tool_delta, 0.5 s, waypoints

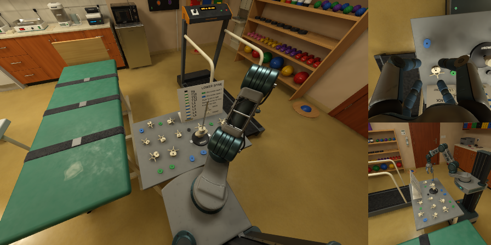R 405 659 590, 0 100 -1, -88 0 47, 62, tips 0 -40 158, 41 0 157, 0 41 157, -41 0 157. Base. Head -22 52. Camera 855, 0 78 62, 100 0 0

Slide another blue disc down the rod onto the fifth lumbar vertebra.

R532451622500499521501t500500500i500500500m500501500r499500501 B500500500
